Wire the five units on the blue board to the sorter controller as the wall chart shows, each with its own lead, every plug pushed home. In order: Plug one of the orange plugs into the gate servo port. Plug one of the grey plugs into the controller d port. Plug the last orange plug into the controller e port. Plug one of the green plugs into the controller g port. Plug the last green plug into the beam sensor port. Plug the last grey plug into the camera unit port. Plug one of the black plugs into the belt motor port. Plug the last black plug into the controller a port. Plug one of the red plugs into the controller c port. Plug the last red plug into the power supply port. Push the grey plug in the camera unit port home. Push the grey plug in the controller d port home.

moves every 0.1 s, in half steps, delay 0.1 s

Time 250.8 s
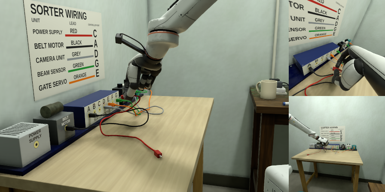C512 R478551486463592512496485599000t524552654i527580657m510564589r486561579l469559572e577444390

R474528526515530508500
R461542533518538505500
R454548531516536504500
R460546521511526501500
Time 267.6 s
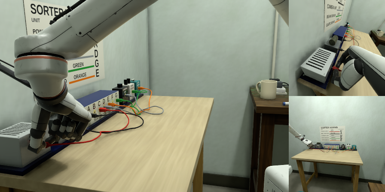C512 R432565414464592512531500595000t526550654i526579656m509565588r485561579l469559572e541459373

Rt501511495i502489494
Rt502513494i503487493
Rt502516493i503485491
R498498501t502518491i503482489
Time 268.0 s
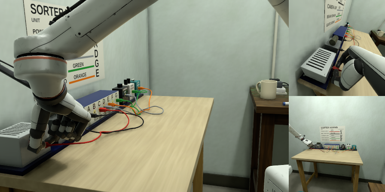C512 R432565414463592512531500595000t526551654i526579656m509565588r486561579l469559572e540459374

R496498499500502500500t503519491i504481489
R494498500
R492498500
R492500502500502500500
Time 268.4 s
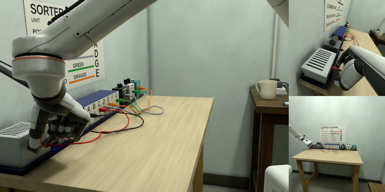C512 R431565414464592512532500595000t525551654i526580657m509565588r486561579l469559572e540460373

R490498503500504500500
R490498503
R488500503500502500500
R488500503500504500500
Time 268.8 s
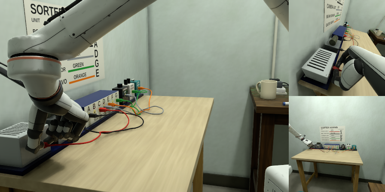C512 R431565414464592513534500594000t525551654i526580657m509565588r486561579l469559572e539461373

R488498503
R490498503500502500500
R492500502
R490500503500502500500
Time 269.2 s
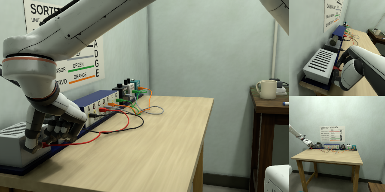C512 R429565414464592514537500593000t525551654i526580657m509565588r486561579l469559572e537462373

R490498503500502500500
R492498502500498500500
R498498501500492500500
R500498500500492500500
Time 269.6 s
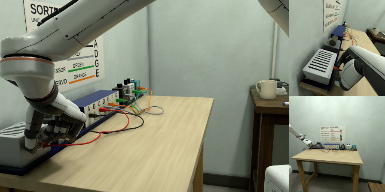C512 R429565415464592515538500593000t524551654i526580657m509565588r486561579l469559572e537463373

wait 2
R500498500t503513494i503486492
R502498499t501504498i501496498
Rt500499500i500501500
Rt500498500
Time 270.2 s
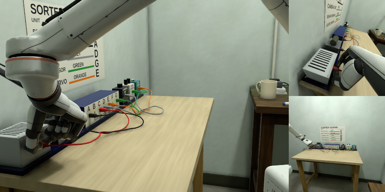C512 R429565415464592513535500594000t525551654i526580657m509565588r486561579l469559572e538461374

Rt500498500i500502500
R502494499t500497500i500502500
R508478498t500494500i499507499m500499503r500499502l500499502
R517460493t499491500i498511499m500499508r500498506l501498505
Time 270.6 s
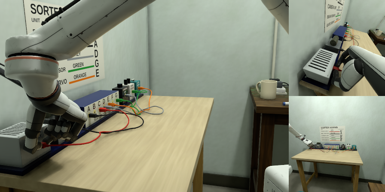C512 R430564414464592513535500594005t525548654i526583657m509565589r486561579l469559572e538461373

R542444487499500498500t500494500i499508499m500499508r501495507l502496506
R565434480498500494500m500500509r500498508l501498507
R576430475496500493500m500499508
R578432475495500491500m500499507r500501505l501500505
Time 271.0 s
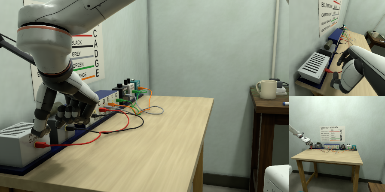C512 R440552411466593513534500594016t525540654i524593656m509563600r486557588l469556580e548454373

R580434474497500488500m499500503r500500503l501500502
R581434476497500488500m499500502r500500503l501500503
R580438474497500488500r500499502
R580440474497500490500
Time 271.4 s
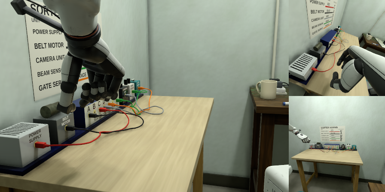C512 R458537405471595510534500594016t525540654i525593656m508562605r486558593l470555584e565446372

R571450479498500492500
R557462482498502492500
R538478488
R521488494
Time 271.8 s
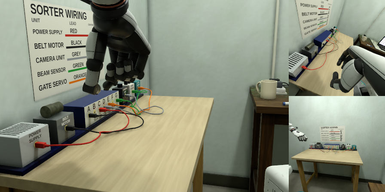C512 R472528401475597509534500594016t525540654i525593656m508562605r486557594l470556585e579442372

R510494499
hold
hold
hold
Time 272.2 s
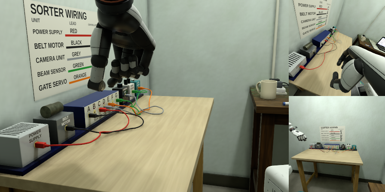C512 R474527400476597509535500594016t525540654i525593656m508562605r486557594l470556585e582441373

R502500499
R503500503t500503500i500498500
R507500519t500502500
R511500541t500508498i501493498m500500497r500501497l500500497
R519500570t500499500i500499500m500500501r500501500l500499500
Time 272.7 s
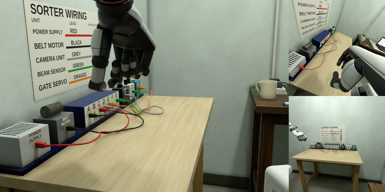C512 R474527402477597509535500594013t525542654i525592656m508562605r486557594l470556585e582441373

R521502594t500505498i500494498m500500499r500500498l500500499
R522506604501498502500t500498501i500501501m500500502r500500502l500500502
R520508604501500504500t500501500i500497499m501500500r499500500l500501500
R518508605503500503500t500497502i500502502m500500502r500500502l500500501
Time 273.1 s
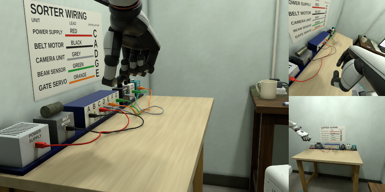C512 R478528420477597508534501594007t525546653i525588655m509562604r486557592l470555584e586441375

R515508604503500503500i500501501
R516510605503500503500r500500501
R515510604505502505500l501500500
R514512604505502505500
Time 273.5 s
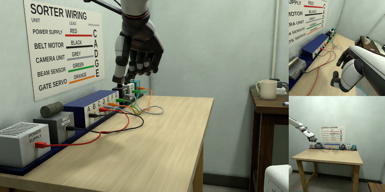C512 R481530443475596507533502594010t525544655i525590657m509561605r486557594l469555585e586441377

R512512605
R509514603505500503500
R509514603505500505500
R510514605
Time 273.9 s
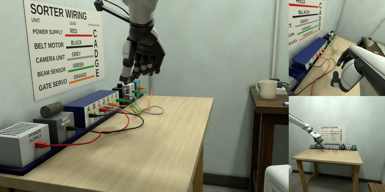C512 R484534466473596508533501594011t525543655i525590657m509561606r486557594l470555585e582442382

R509514601505500505500
R507516604505500505500
R507518604503500505500
R505518604
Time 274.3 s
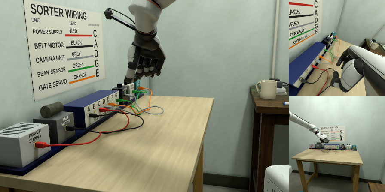C512 R485537489470595509532501595011t525543655i525590657m509561606r486557594l470555585e575444390

R505518604505502505500
R505518604505502505500
R505520602505500505500
R502522601505500505500
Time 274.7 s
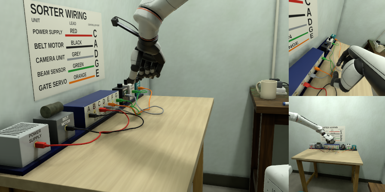C512 R486542512468594509532502595011t525543655i525590657m509561606r486557594l470555585e569449402

R502524601505500505500
R500526599505500505500
R498528600503500505500
R496532599504500507500
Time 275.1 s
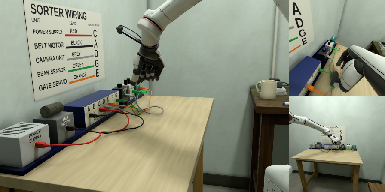C512 R487548534466593510531501595011t525543655i525590657m509561606r486557594l470555585e563458416

R494536595
R492536577505502505500
R490532555505502505500
R490524532
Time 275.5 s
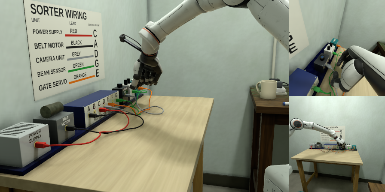C512 R485556554463592510531502595011t525543655i525590657m509561606r486557594l470555585e558471431

R492516515505500503500
R495508503
hold
hold
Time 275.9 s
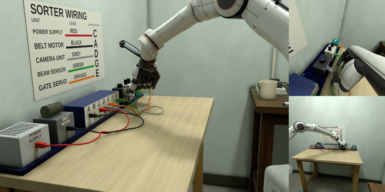C512 R483560559461591512531501595011t525543655i525590657m509561606r486557594l470555585e556476434

hold
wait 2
R499496498
hold
hold
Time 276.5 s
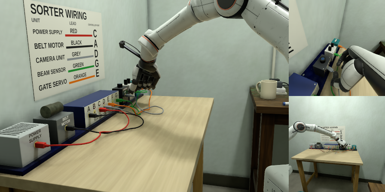C512 R483560559461591513531500595011t525543655i525590657m509561606r486557594l470555585e556476434

hold
R496498499500502500500
R490500501
R486504502500504500500
R484508502
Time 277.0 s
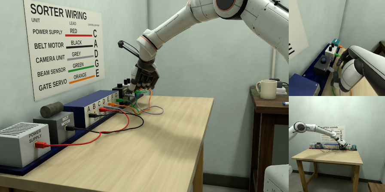C512 R482560559461591513532500595011t525543655i525590657m509561606r486557594l470555585e556477434

R484508500500504500500
R487512499500506500500
R491514498500506500500
R496512499
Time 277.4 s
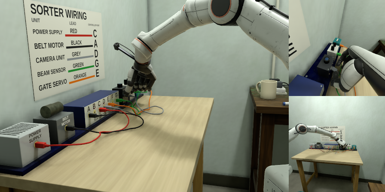C512 R478563560462591514535501594011t525543655i525590657m509561606r486557594l470555585e553481435

R499508498500502500500
R501504498
R501500498502502499500
hold
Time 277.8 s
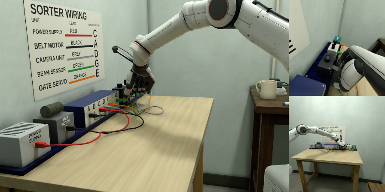C512 R478565560462591514537501593011t525543655i525590657m509561606r486557594l470555585e552482436

hold
hold
Rt500506500i500495500
hold
Ri500495500
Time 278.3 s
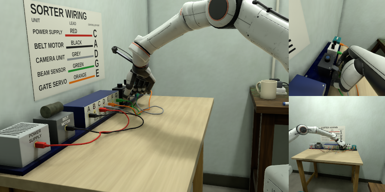C512 R478565560463591515538500593009t525545655i525589657m509561606r486557594l470555585e551482436

Rt500498500i501495500
Ri500498500
Rt501506497i501493496m500500498r500500498l500500498
Rt501515493i502487492m500500495r500500496l501500496
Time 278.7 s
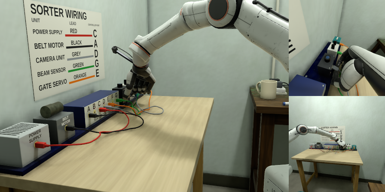C512 R478565560463591515538500593005t525546655i526584657m509561605r486557594l470555585e551482436

Rt502520490i504482489r500500496
Rt502517492m500500495r500500496l501501496
Rt502517492i503480489m500500495r500500496l501501496
R498494499501498502500r500501496
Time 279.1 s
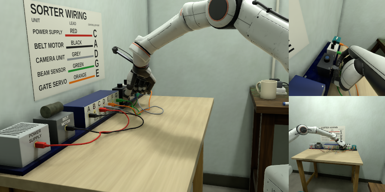C512 R478566560463591515538500592000t525551653i528583656m509562599r486557589l470556579e551482436

R498494499501496502500t502516493m500500496r500501496l500501497
R498496499500494500500m500500496r500501496l500501497
R496496501500492500500
R497496503502492499500m500501496r499501496l500501497
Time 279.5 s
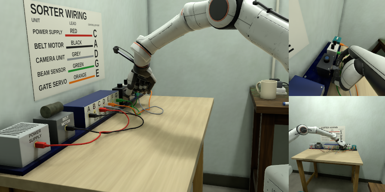C512 R479566561462592514536501593000t524551653i530583657m509562593r486558583l470557575e552483436

R495496503502492499500
R494496502501494502500
R492496502501496502500t505516493m500502498r500502499l500501499
hold
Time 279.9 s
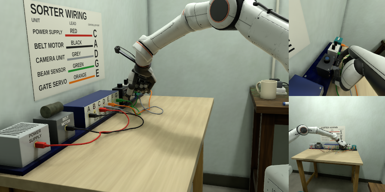C512 R478565562461591512532501595000t523552653i530583657m509563590r486558580l469558573e553483437

hold
R491496496502506499500t507516493r499502499
R490496494502512499500
R488496495500512500500
